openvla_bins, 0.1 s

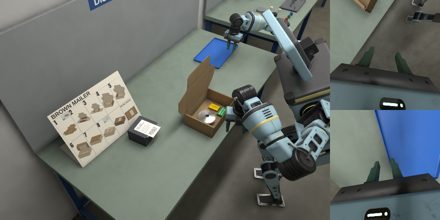R 455 -422 1817, 2 70 71, -80 -42 43, 30. L 316 88 1177, 3 70 72, 99 9 -12, 60. Base. Camera 1102, -2 -70 -72

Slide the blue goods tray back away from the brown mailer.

128 126 131 128 126 125 70 128 128 128 128 128 128 139 128 128 128
